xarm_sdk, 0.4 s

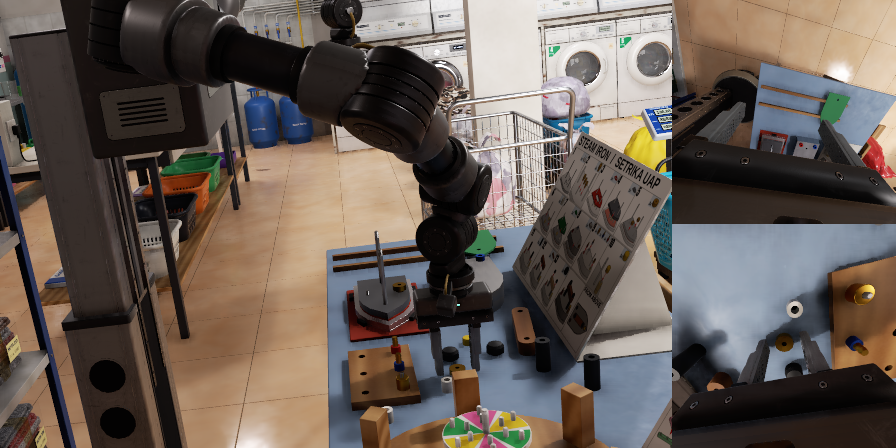R 463 -254 20, -1 0 -100, -100 -1 1, 43. L 361 401 328, -1 0 -100, 100 0 -1, 103. Base. Camera 329 -1345 582, -2 96 -28, 99 -2 -12
right.set_servo_cartesian([462.6, -254.3, 19.7, 179.6, 0.1, -89.7])
right.set_gripper_position(334)
left.set_servo_cartesian([361.0, 400.8, 328.4, -179.6, -0.2, 90.1])
left.set_gripper_position(795)
base.move(0.0, 0.0, 0.0)

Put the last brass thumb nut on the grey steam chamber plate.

right.set_servo_cartesian([462.9, -253.8, 17.2, 179.8, -0.3, -89.7])
right.set_gripper_position(157)
left.set_servo_cartesian([360.8, 401.0, 328.4, -179.6, -0.2, 90.1])
